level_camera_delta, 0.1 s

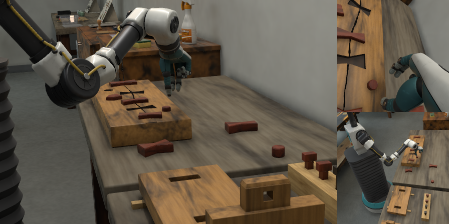R -3 317 1535, 2 100 0, 26 0 97, 52, tips 15 13 124, 23 81 126, 7 81 126, -10 40 66, -22 39 60. Base. Camera 443, -1 24 97, 100 5 0

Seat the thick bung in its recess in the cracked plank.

R541502460500521500500t500500500i500500500m500500500r500500500l500500500 B500500500
